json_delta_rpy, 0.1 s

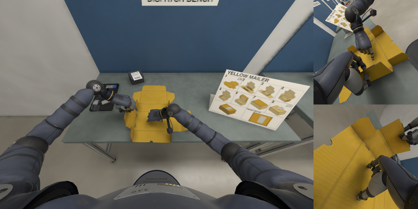R 478 17 14, 28 0 -96, 3 100 1, 58, tips 9 -4 124, 13 94 127, 6 45 63, -10 43 56, -22 42 51. L 482 177 121, 1 -4 -100, -6 100 -4, 0, tips 17 -34 106, 20 -48 107, 7 -45 63, -10 -43 55, -22 -42 51. Base. Head 0 52. Camera 120 0 646, 63 0 -78, 0 -100 0

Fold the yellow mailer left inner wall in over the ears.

{"right": {"grip": 0.45}, "left": {"position": {"x": 0.0, "y": 6.4, "z": -1.3}, "rotation": {"roll": -0.9, "pitch": -0.1, "yaw": 0.1}, "thumb": {"thumb_x": 0.2, "thumb_y": 2.2, "thumb_z": 1.8}, "index": {"index_x": -1.2, "index_y": -6.3, "index_z": 6.1}}}
